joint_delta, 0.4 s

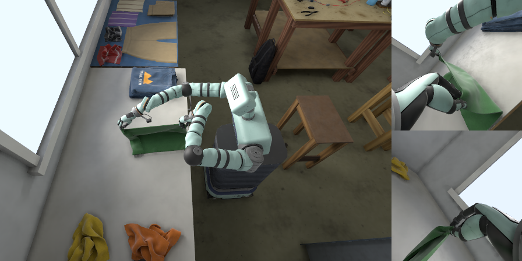R joints 90 35 -49 62 59 -45 38, 794 -44 946, 45 21 -87, 79 37 50, 0, tips 11 39 103, 19 48 104, 3 39 103. L joints 123 35 -76 119 113 -118 150, 435 -46 946, 0 0 -100, -100 -1 0, 0, tips 14 -29 105, 18 -42 105, 3 -39 105. Torso joints 131. Base. Camera 475 600 1932, -9 -53 -85, -100 7 6

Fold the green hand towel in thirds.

R490497492475533499464500t507529480i497479490m501494496 L479464477489457511516500t504462478i495526484m501510494 B500500500
